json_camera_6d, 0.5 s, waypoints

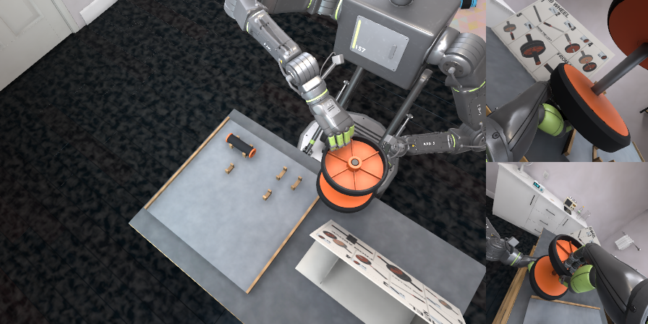R 260 -62 999, 22 58 79, 58 57 -58, 3, tips 16 37 124, 22 57 125, 5 52 125, -12 53 120, -27 62 109. L 309 93 1143, -95 28 14, -19 -86 47, 26, tips 15 -25 124, 20 -66 125, 4 -66 125, -13 -66 122, -28 -63 109. Base. Camera 1156, -8 -44 -89
{"right": {"position": [0.260, -0.062, 0.999], "rotation": [0.782, -0.586, 0.210, 0.582, 0.569, -0.581], "gripper": 0.003, "thumb": [0.016, 0.037, 0.124], "index": [0.022, 0.057, 0.125], "middle": [0.005, 0.052, 0.125], "ring": [-0.012, 0.053, 0.120], "little": [-0.027, 0.062, 0.109]}, "left": {"position": [0.309, 0.093, 1.143], "rotation": [-0.254, -0.424, -0.869, -0.186, -0.861, 0.474], "gripper": 0.026, "thumb": [0.015, -0.025, 0.124], "index": [0.020, -0.066, 0.125], "middle": [0.004, -0.066, 0.125], "ring": [-0.013, -0.066, 0.122], "little": [-0.028, -0.063, 0.109]}, "base": [0.000, 0.000, 0.000]}

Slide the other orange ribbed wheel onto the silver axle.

{"right": {"position": [0.261, -0.060, 1.004], "rotation": [0.781, -0.591, 0.200, 0.587, 0.588, -0.556], "gripper": 0.000, "thumb": [0.018, 0.067, 0.110], "index": [0.020, 0.038, 0.117], "middle": [0.005, 0.042, 0.119], "ring": [-0.012, 0.049, 0.118], "little": [-0.027, 0.062, 0.109]}, "left": {"position": [0.310, 0.093, 1.143], "rotation": [-0.255, -0.425, -0.869, -0.185, -0.860, 0.475], "gripper": 0.011, "thumb": [0.015, -0.058, 0.112], "index": [0.020, -0.046, 0.118], "middle": [0.004, -0.055, 0.121], "ring": [-0.012, -0.061, 0.120], "little": [-0.028, -0.063, 0.109]}, "base": [0.000, 0.000, 0.000]}
